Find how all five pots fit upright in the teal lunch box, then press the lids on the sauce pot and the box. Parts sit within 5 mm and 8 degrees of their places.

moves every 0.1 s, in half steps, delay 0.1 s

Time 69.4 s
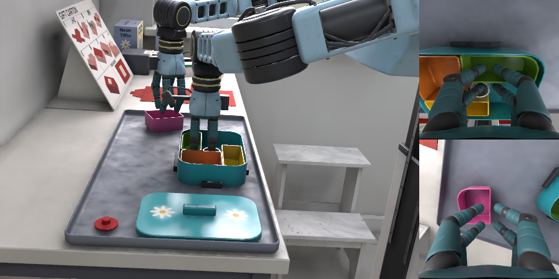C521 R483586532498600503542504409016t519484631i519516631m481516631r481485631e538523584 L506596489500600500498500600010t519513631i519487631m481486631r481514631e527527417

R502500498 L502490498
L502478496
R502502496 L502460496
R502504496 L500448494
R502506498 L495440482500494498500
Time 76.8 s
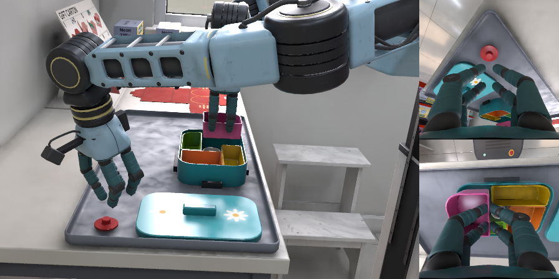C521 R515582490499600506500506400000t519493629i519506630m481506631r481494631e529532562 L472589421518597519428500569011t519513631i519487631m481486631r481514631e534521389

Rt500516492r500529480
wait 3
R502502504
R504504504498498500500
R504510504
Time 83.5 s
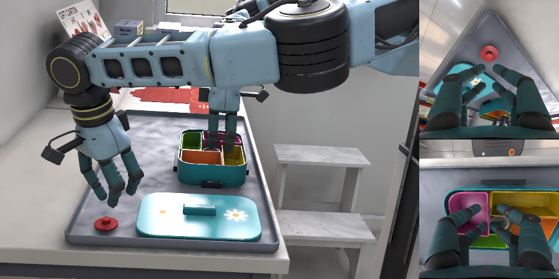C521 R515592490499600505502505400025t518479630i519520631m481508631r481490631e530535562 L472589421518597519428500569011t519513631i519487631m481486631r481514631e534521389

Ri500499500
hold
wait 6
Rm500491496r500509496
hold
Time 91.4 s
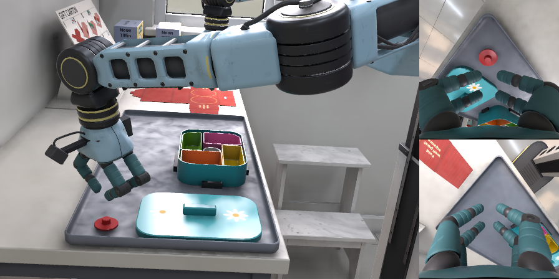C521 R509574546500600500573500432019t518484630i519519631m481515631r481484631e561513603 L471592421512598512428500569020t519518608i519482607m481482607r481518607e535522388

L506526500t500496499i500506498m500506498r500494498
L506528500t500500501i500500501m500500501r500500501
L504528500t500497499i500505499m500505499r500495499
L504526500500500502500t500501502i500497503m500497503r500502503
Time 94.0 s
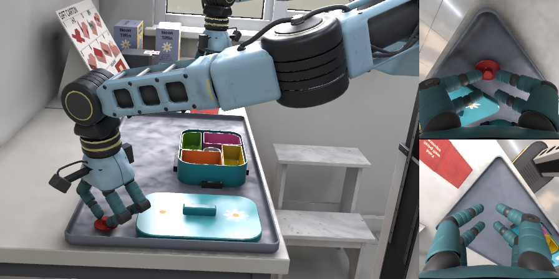C521 R510574546500600500573500432019t518484630i519519631m481515631r481484631e561513603 L471603422512599512428500569017t519516609i519483609m481483609r481517609e535526392

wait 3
Lt500495500i500505500m500505500r500495500
hold
Li500502500m500505500r500495500
Lt500497500i500498500m500505500r500495500
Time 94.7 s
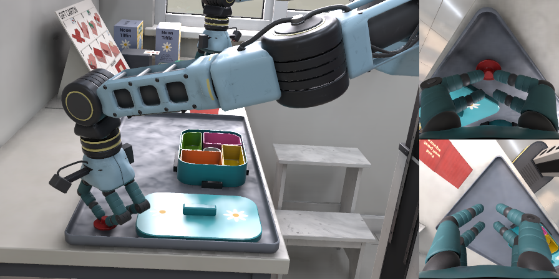C521 R510574546500600500573500432019t518484630i519519631m481515631r481484631e561513603 L471603422512599512428500569011t519513609i519486609m481487609r481513609e535526392

Lt500501500m500505500r500495500
Lm500505500r500495500
Lm500505500r500495500
Lt500500501m500501499r500500499
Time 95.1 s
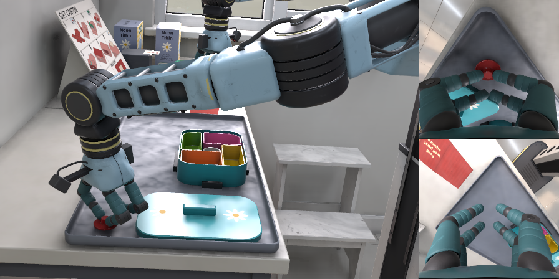C521 R509574546500600500573500432019t518484630i519519631m481515631r481484631e561513603 L471603422512599512428500569013t519513608i519484608m481492609r481508609e534526392

Lt500498499i500503499m500502498r500498498
Lt500496498i500505497m500503496r500497496
Li500505498
Lt500497499m500503498r500497498
hold
L504498498
hold
L504494500i500504498m500503498
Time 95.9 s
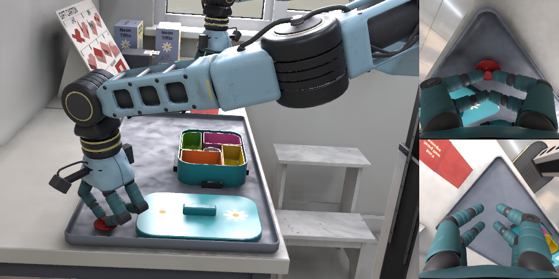C521 R509574546500600500573500432019t518484630i519519631m481515631r481484631e561513603 L471603422512599512428500569010t519511608i519486608m481494608r481506607e535526392

L504490500t500498499i500503499m500502499r500498499
L502486500t500499500i500502500m500501500r500499500
L502484500
L500482500i500502499
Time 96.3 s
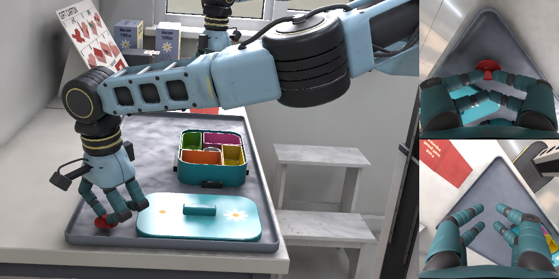C521 R509574546500600500573500432019t518484630i519519631m481515631r481484631e561513603 L472602422512599512428500569010t519511609i519485609m481493608r481506608e535526391

L500480500
L502480500
L504482498
L504482498
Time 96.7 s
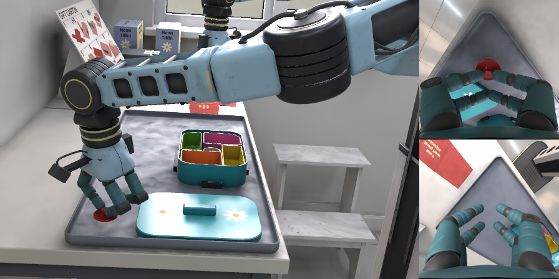C521 R509574546500600500573500432019t518484630i519519631m481515631r481484631e561513603 L471598422512599512428500570010t519512609i519485609m481493608r481507608e535525390

L502484498
L502486500
L502490500
hold
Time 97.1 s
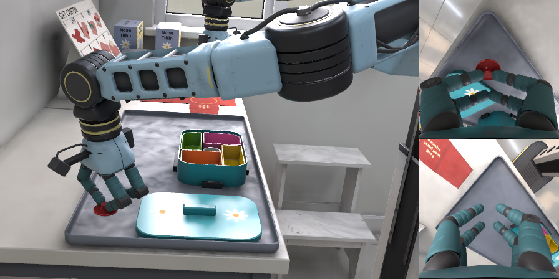C521 R509574546500600500573500432019t518484630i519519631m481515631r481484631e561513603 L471596422512599512428500569010t519512609i519485609m481493608r481507608e535524389

L502496500
hold
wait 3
L506490502500498500500
L510480506
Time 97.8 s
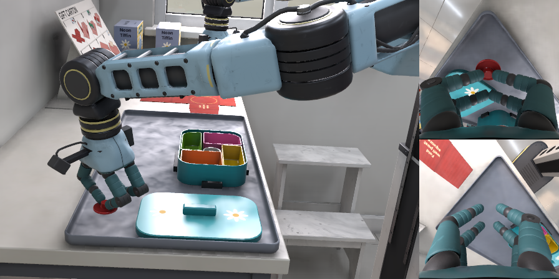C521 R509574546500600500573500432019t518484630i519519631m481515631r481484631e561513603 L471595422512599512428500569010t519512609i519485609m481493608r481507608e535523389

L514466514500494500500
L517460523500492500500
L525462537500488500500
L532470549502486500500
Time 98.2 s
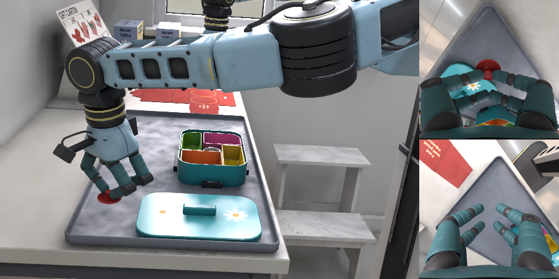C521 R509574546500600500573500432019t518484630i519519631m481515631r481484631e561513603 L473591424511599512426500567010t519512609i519485609m481493608r481507608e536522387

L538478557502486498500i500503498m500502499r500498499
L540482561502486498500i500504497m500502498
L542486565500486498500t500498498m500503498r500497498
L542490567500486500500t500498499
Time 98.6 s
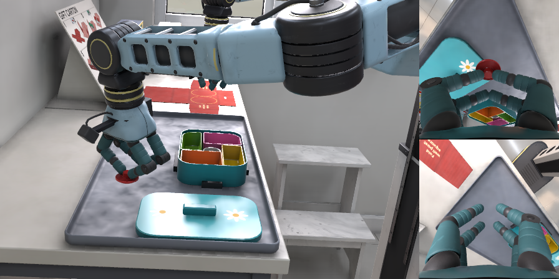C521 R510574546500600500573500432019t518484630i519519631m481515631r481484631e561513603 L479586434510599514421500561010t519512609i519485609m481493608r481506608e537521385

L542492567500488500500t500498498
L542494567502488500500t500498499m500502499r500498499
L540496567502488498500t500499499i500501499m500501499r500499499
L540498567500488498500
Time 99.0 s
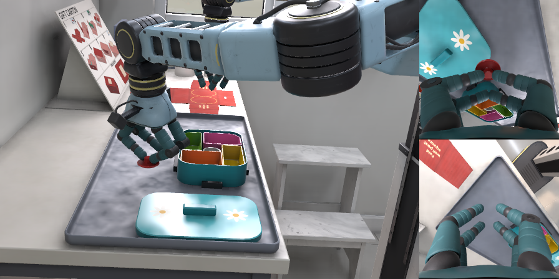C521 R509574546500600500573500432019t518484630i519519631m481515631r481484631e561513603 L485585446509599514416500554010t519511609i519486608m481494608r481506608e536522386

L542498567500488498500
L544496568500490500500i500502499
L542494565502490500500
L540494565502490500500
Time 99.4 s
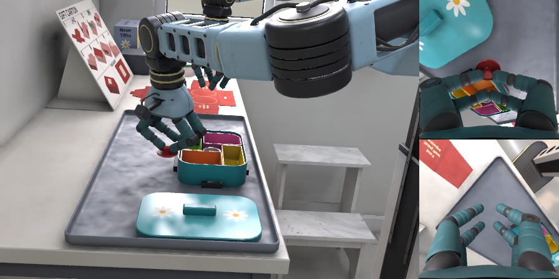C521 R509574546500600500573500432019t518484630i519519631m481515631r481484631e561513603 L492585458508599515412500548010t519512609i519485608m481493608r481506608e534523389

L540496565502488500500
L540496567500488500500
L540496567500490500500
L540498565500490500500
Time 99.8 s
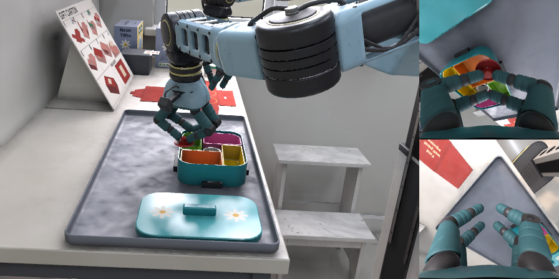C521 R509574546500600500573500432019t518484630i519519631m481515631r481484631e561513603 L499584470507599516409500541010t519512609i519485608m481493608r481506608e532524395

L542502561502490500500
L546504560502488500500
L544508554502490500500
L538510547500492500500
